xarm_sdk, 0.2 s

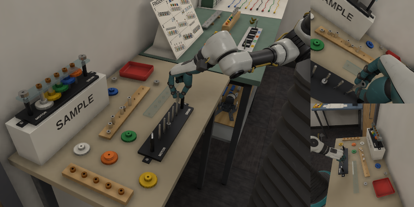R 319 -385 105, 7 0 -100, 71 -70 5, 3, tips 14 37 124, 24 54 126, 5 55 125, -10 43 56, -22 41 51. Base. Camera 605 302 608, -23 -77 -59, -96 28 0
arm.set_servo_cartesian([318.6, -384.6, 105.3, 177.3, -2.6, 45.3])
arm.set_gripper_position(26)
arm.move_thumb(13.8, 36.7, 124.2)
arm.move_index(24.1, 54.4, 125.7)
arm.move_middle(5.4, 55.0, 124.7)
arm.move_ring(-10.4, 43.1, 55.6)
arm.move_little(-21.8, 41.3, 50.7)
base.move(0.0, 0.0, 0.0)

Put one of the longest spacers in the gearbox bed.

arm.set_servo_cartesian([318.9, -384.6, 100.1, 176.9, -2.9, 45.4])
arm.set_gripper_position(0)
arm.move_thumb(16.9, 53.7, 118.2)
arm.move_index(21.6, 44.9, 122.1)
arm.move_middle(5.2, 47.5, 121.0)
arm.move_ring(-10.2, 42.6, 55.7)
arm.move_little(-21.0, 40.8, 51.0)
base.move(0.0, -0.1, 0.0)
